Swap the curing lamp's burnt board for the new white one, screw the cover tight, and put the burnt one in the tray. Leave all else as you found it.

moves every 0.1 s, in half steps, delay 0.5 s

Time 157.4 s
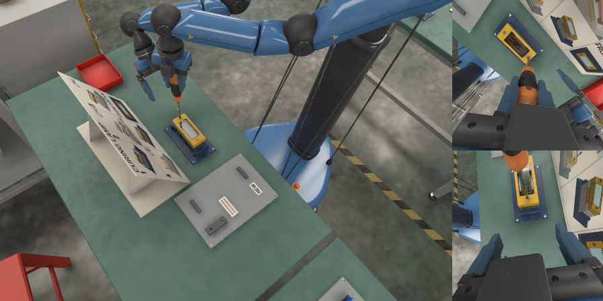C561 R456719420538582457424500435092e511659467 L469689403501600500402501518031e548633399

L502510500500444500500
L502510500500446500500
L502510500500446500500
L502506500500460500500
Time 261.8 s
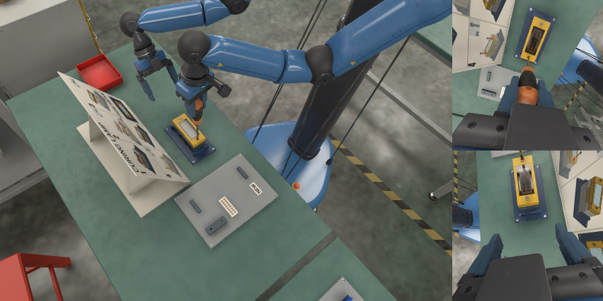C561 R456719420538582457424500435092e511659467 L485689383499600499567501574031e563648390

L502508500500488500500
L502508500500468500500
L500508500500454498500
L500508500500448498500
L502510500500446500500
L502510500500446500500
L502508500500448500500
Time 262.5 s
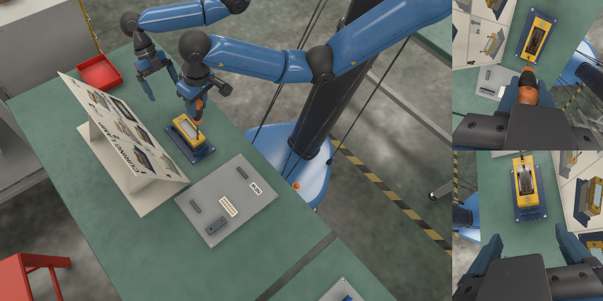C561 R456719420538582457424500435092e511659467 L485689383499600499558502581031e563648390

L502508500500448500500
L498508500500446498500
L500510498502446498500
L502508500500448500500
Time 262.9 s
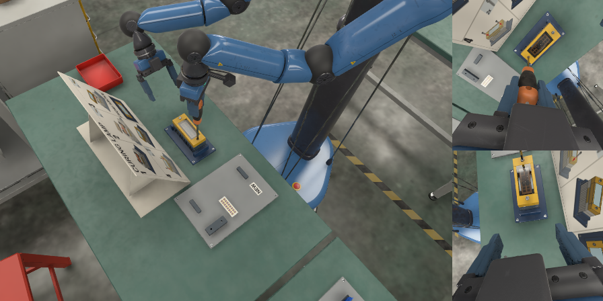C561 R456719420538582457424500435092e511659467 L485689383500600499522501598031e563648390

L502510500500448500500
L502510500500448500500
L502508500500446500500
L502508500500446500500
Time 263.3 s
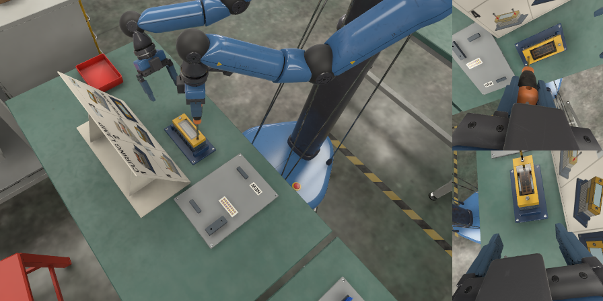C561 R456719420538582457424500435092e511659467 L485689383501600499482501598031e562647390

L502510502500448500500
L502510502500448500500
L502510498502446500500
L502510498502446500500
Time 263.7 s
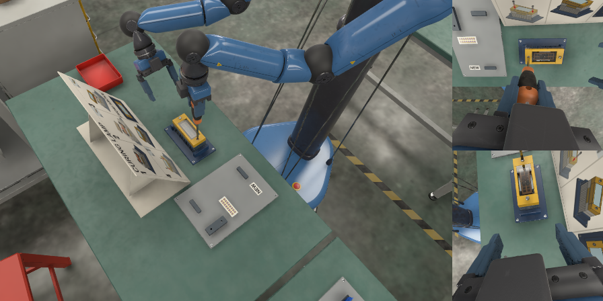C561 R456719420538582457424500435092e511659467 L485689383501600499445501584031e562647390

L502508502500448500500
L498510500500448498500
L498510502500446498500
L502510500500446500500
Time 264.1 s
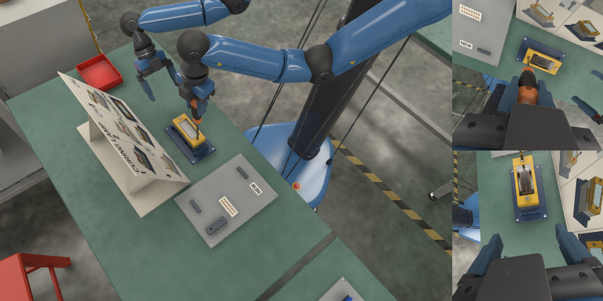C561 R456719420538582457424500435092e511659467 L485689383501600500417501556031e562647390

L504508500500448502500
L502510498502448500500
L502510502500448500500
L502508502500446500500
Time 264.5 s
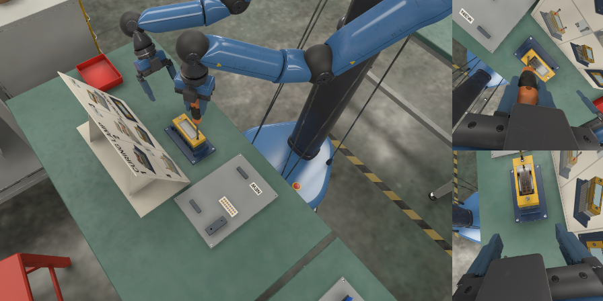C561 R456719420538582457424500435092e511659467 L485689383501600500402501519031e562647390

L502510502500446500500
L502510498502448500500
L502510498502448500500
L498508500500446498500
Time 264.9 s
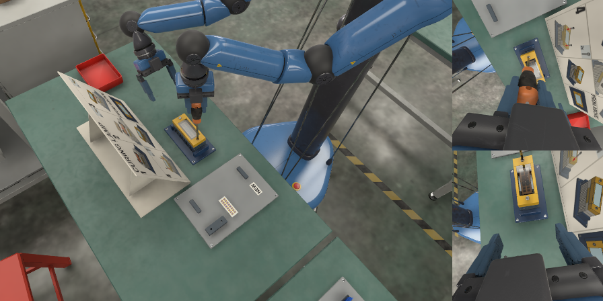C561 R456719420538582457424500435092e511659467 L485689383501600500402501479031e562647390

L498508500500446498500
L502504500500462500500
L502500500500486500500
L502498500500502500500
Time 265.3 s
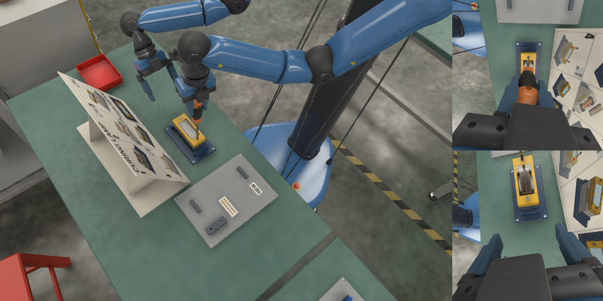C561 R456719420538582457424500435092e511659467 L485689383500600501418500443031e563648390

L502498500500508500500
L502496500500508500500
hold
L502494500
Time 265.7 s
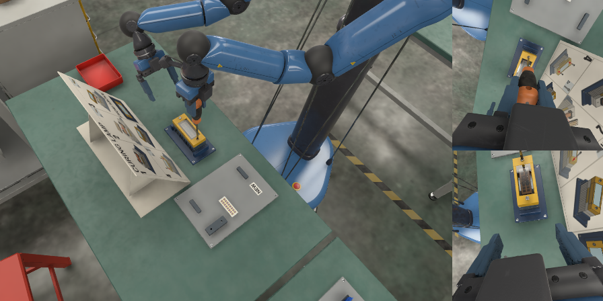C561 R456719420538582457424501435092e511659467 L485689383500600501436501423031e563648390

L500494500
hold
L500498502
hold
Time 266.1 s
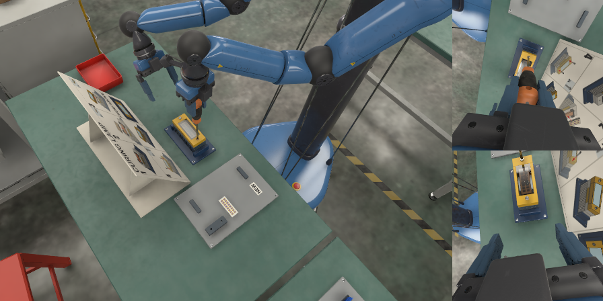C561 R456719420538582457424501435092e511659467 L485689383500600501433501426031e563648390

hold
hold
hold
L500498500
hold
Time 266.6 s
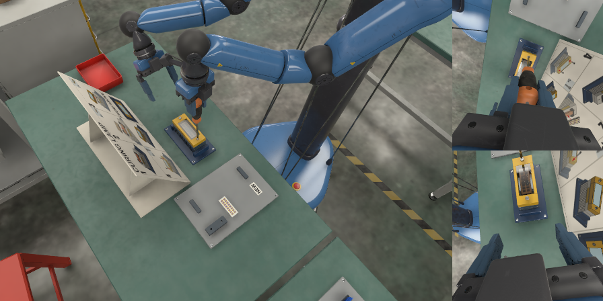C561 R456719420538582457424501435092e511659467 L485688383500600501433501426031e563648390

hold
L502498500500520500500
L502498500500554500500
L500498500500576500500
L500498500500582500500
L500500500500582500500
L502500500500582500500
L502498500500584500500
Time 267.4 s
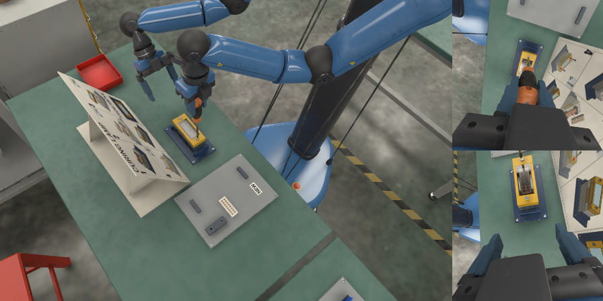C561 R456719420538582457424501435092e511659467 L485688383500600501420501441031e563648390

L502498500500584500500
L500498500500582500500
L500500500500584500500
L500500500500584500500
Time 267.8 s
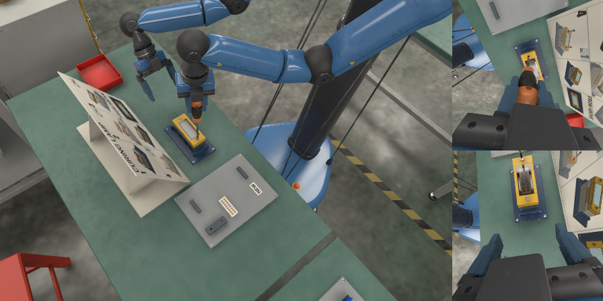C561 R456719420538582457424501435092e511659467 L485688383501600501400501499031e562647390

L502500500500582500500
L500498500500584500500
L500498504498584500500
L500498504498584500500
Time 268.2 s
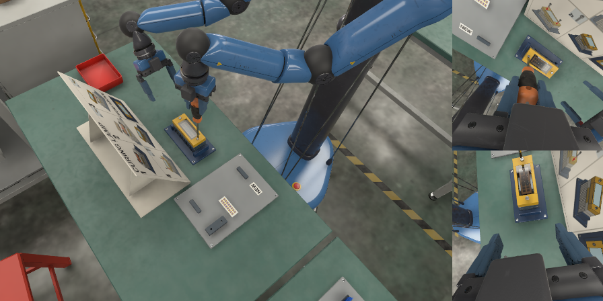C561 R456719420538582457424501435092e511659467 L485688383501600500420501560031e562647390

L502500498500584500500
L500498498500582500500
L500498500500582500500
L500498500500584500500
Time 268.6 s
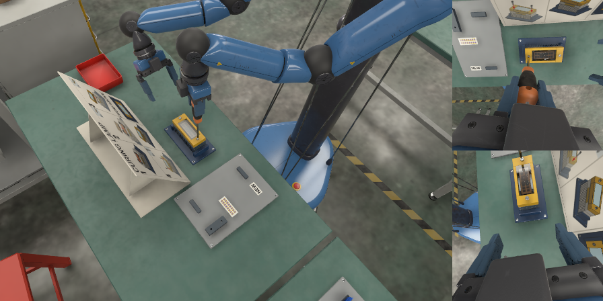C561 R456719420538582457424501435092e511659467 L485688383501600499471501596031e562647390

L500500498500584500500
L500500500500564500500
L500498500500530500500
hold
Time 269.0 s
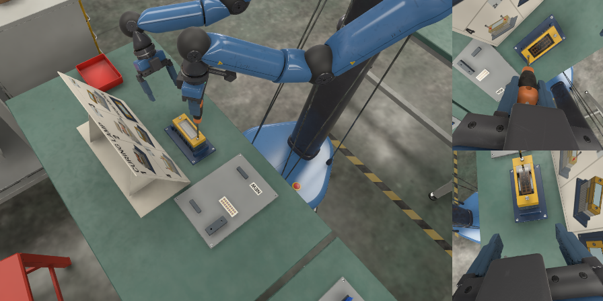C561 R456719420538582457424501435092e511659467 L485688383500600499534501594031e563648390

hold
hold
hold
L502500500
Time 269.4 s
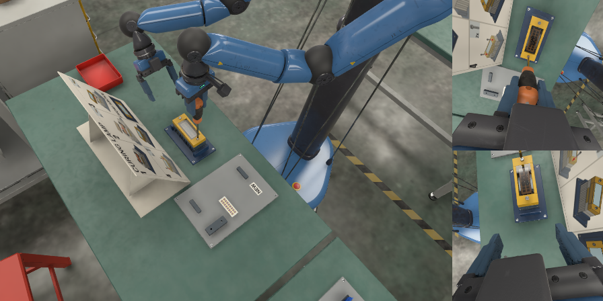C561 R456719420538582457424501435092e511659467 L485688383500600499572501569031e563648390

L500504500
L500504500
L500504500
L500504500
L502504500
L502506500
hold
